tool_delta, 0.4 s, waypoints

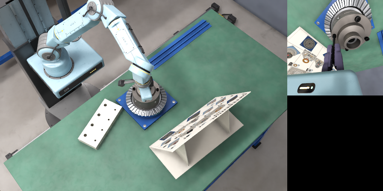R -48 1266 732, 1 100 0, -23 0 97, 5. Base. Camera 1453, -3 87 49, 100 4 0

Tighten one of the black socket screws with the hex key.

R501500494500501499495 B500500500
